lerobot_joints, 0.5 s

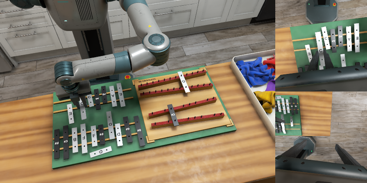R joints -16 135 28 110 132 -81 34, 480 -365 1140, 0 0 -100, 0 -100 0, 128. L joints 89 19 -90 99 95 -90 -90, 550 14 873, -11 -2 -99, -17 99 0, 21. Torso joints 626. Base. Camera 1095 259 1727, -57 1 -82, 6 100 -3
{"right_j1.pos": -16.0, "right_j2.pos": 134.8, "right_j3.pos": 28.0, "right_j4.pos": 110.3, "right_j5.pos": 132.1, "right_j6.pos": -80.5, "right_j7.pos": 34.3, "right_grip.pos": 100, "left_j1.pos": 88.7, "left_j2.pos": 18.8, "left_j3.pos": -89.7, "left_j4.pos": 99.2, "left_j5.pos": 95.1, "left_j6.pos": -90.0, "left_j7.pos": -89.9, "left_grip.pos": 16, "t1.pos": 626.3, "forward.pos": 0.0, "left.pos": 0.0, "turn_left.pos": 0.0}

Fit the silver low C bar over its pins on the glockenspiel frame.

{"right_j1.pos": -16.2, "right_j2.pos": 134.6, "right_j3.pos": 27.6, "right_j4.pos": 110.8, "right_j5.pos": 131.7, "right_j6.pos": -79.9, "right_j7.pos": 34.4, "right_grip.pos": 100, "left_j1.pos": 90.5, "left_j2.pos": 36.7, "left_j3.pos": -88.3, "left_j4.pos": 114.1, "left_j5.pos": 95.3, "left_j6.pos": -88.6, "left_j7.pos": -54.6, "left_grip.pos": 0, "t1.pos": 631.8, "forward.pos": 0.0, "left.pos": 0.0, "turn_left.pos": 0.0}
